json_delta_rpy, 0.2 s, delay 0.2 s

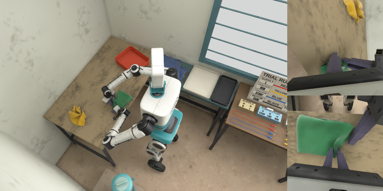R 522 9 827, -1 -6 -100, 13 99 -6, 16. L 479 75 820, 69 -15 -71, 69 -15 71, 0. Base. Camera -243 742 2596, 26 -45 -85, -90 -43 -4

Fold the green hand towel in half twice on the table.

{"right": {"position": {"x": 0.1, "y": 2.0, "z": 3.1}, "grip": 0.24}, "left": {"position": {"x": -1.8, "y": 1.3, "z": 7.3}}}
